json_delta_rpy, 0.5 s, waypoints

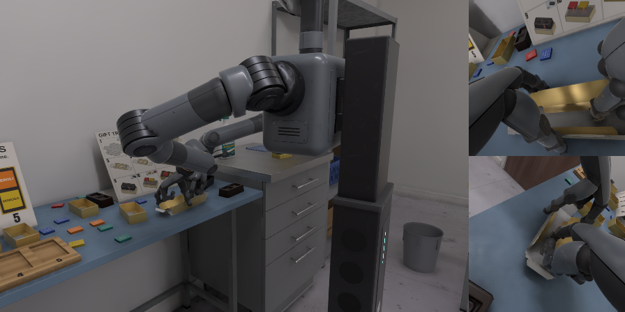R 519 -68 815, 0 -8 -100, 2 100 -8, 0, tips 35 77 95, 30 110 121, 6 41 64, -13 37 60. L 517 66 826, -2 -12 -99, -92 -40 7, 86, tips 17 3 125, 28 -99 125, 6 -100 125, -13 -40 66. Base. Camera -266 852 1229, 54 -81 -21, -83 -55 -2

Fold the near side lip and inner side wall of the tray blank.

{"right": {"position": {"x": -0.6, "y": -0.8, "z": -5.9}, "rotation": {"roll": -1.1, "pitch": 0.2, "yaw": 0.0}, "thumb": {"thumb_x": -0.4, "thumb_y": 0.5, "thumb_z": -0.1}, "index": {"index_x": 0.1, "index_y": -2.5, "index_z": 1.2}, "middle": {"middle_x": 0.0, "middle_y": 0.0, "middle_z": -0.1}, "ring": {"ring_x": 0.0, "ring_y": -0.2, "ring_z": -0.2}}, "left": {"position": {"x": -5.6, "y": -6.1, "z": 2.0}, "rotation": {"roll": -6.0, "pitch": 1.4, "yaw": 19.7}, "grip": 0.82, "thumb": {"thumb_x": -0.1, "thumb_y": -2.6, "thumb_z": 0.8}, "index": {"index_x": -0.3, "index_y": 2.4, "index_z": 0.1}, "middle": {"middle_x": 0.0, "middle_y": 1.8, "middle_z": -0.1}, "ring": {"ring_x": 0.0, "ring_y": -0.1, "ring_z": -1.9}}}
